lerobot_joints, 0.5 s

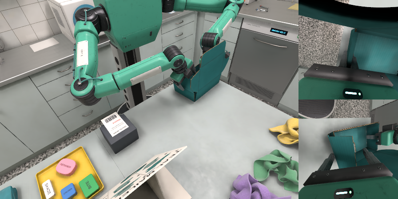R joints 68 27 -75 107 -96 71 -113, 506 40 95, -7 51 -86, -11 85 51, 94. L joints 76 54 -94 123 -111 82 -101, 476 230 22, 9 3 -100, 13 -99 -2, 9. Torso joints 651. Camera 997 -460 625, -64 35 -68, 55 83 -10
{"right_j1.pos": 67.7, "right_j2.pos": 27.3, "right_j3.pos": -74.7, "right_j4.pos": 107.2, "right_j5.pos": -95.9, "right_j6.pos": 71.2, "right_j7.pos": -113.0, "right_grip.pos": 86, "left_j1.pos": 75.7, "left_j2.pos": 53.8, "left_j3.pos": -93.7, "left_j4.pos": 122.9, "left_j5.pos": -110.8, "left_j6.pos": 81.7, "left_j7.pos": -101.5, "left_grip.pos": 8, "t1.pos": 651.4}

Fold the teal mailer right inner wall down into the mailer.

{"right_j1.pos": 63.6, "right_j2.pos": 29.8, "right_j3.pos": -71.0, "right_j4.pos": 107.9, "right_j5.pos": -92.5, "right_j6.pos": 65.1, "right_j7.pos": -117.8, "right_grip.pos": 86, "left_j1.pos": 75.5, "left_j2.pos": 53.2, "left_j3.pos": -94.2, "left_j4.pos": 122.5, "left_j5.pos": -111.5, "left_j6.pos": 82.3, "left_j7.pos": -101.0, "left_grip.pos": 4, "t1.pos": 651.0}
